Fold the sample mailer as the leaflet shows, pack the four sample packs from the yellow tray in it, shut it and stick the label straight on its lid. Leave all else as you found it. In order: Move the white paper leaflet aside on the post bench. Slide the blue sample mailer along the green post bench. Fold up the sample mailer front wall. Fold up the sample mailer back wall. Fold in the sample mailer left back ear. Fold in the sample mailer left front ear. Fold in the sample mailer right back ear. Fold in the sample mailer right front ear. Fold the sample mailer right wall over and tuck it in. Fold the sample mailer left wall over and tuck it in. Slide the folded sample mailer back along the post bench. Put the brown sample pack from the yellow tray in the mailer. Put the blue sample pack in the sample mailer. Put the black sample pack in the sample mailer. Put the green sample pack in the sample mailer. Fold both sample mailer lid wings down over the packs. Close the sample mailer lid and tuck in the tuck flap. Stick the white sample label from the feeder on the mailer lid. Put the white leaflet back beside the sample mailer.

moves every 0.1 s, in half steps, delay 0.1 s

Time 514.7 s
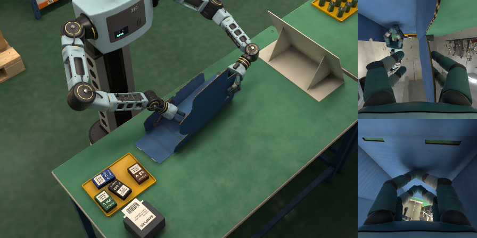C553 R493920573554581521434525571000t519494630i519502628m481505631r481495631e400843537 L542892592438526426575490434050t519533631i519467631m481468631r481533631e531859693

L496498501
hold
hold
L502496496499500498500t500495500i500505500m500505500r500499500
L502494493
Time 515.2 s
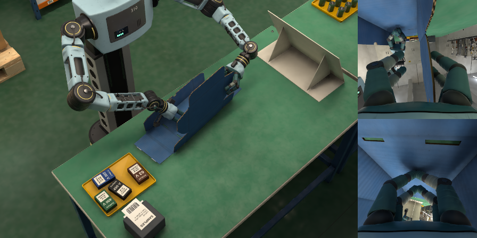C553 R493920573554581521434525571000t519494630i519502628m481505631r481495631e400843537 L541892593438527427573488433050t519532631i519467631m481468631r481533631e531859693

L502494493t500495500i500505500r500499500
L500498494499500498500t500495500i500505500m500505500r500499500
L500500497t500495500i500506500m500505500
Lt499500500i500506500m500505500
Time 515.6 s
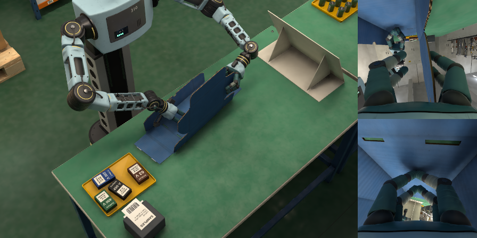C553 R493920573554581521434525571000t519494630i519502628m481505631r481495631e400843537 L542891592438527426573486433038t519527631i519472631m481473631r481533631e531859693

Lt500501500i500506500m500505500
Li500506500m500505500
Li500506500m500505500
Li500506500m500505500
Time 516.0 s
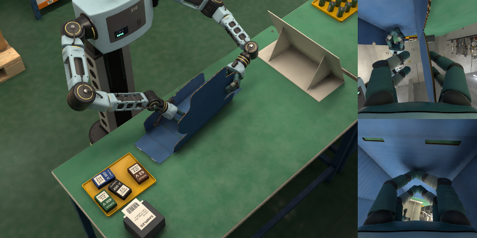C553 R493920573554581521434525571000t519494630i519502628m481505631r481495631e400843537 L542891592438527426573486434032t519527631i519479631m481479631r481533631e531859693

Li500506500m500505500
Li500506500m500505500
Li500506500m500505500
Li500506500m500505500
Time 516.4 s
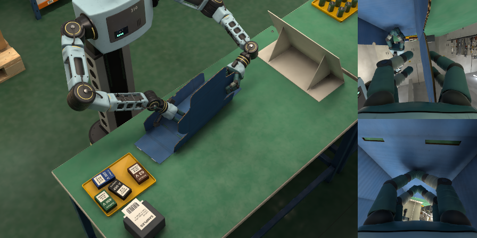C553 R493920573554581521434525571000t519494630i519502628m481505631r481495631e400843537 L542891592438527426573486434026t519528631i519486631m481484631r481533631e531859693

Li500506500m500505501
Li500506500m500505501
L499500496i500506500m500505500
L499502496m500506500
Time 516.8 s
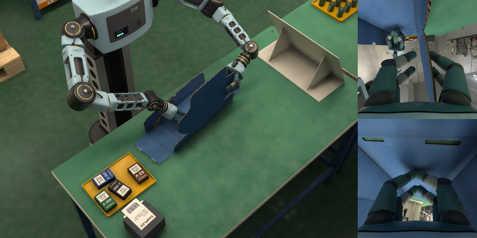C553 R493920573554581521434525571000t519494630i519502628m481505631r481495631e400843537 L542891592438527426573486434019t519528631i519492631m481490632r481533631e531859693

Lt500494498i500507496m500508496r500492498
Lt500485495i500518489m500519489r500478494
L499500498t500486496
Lt500489497i500513493m500513493r500482496
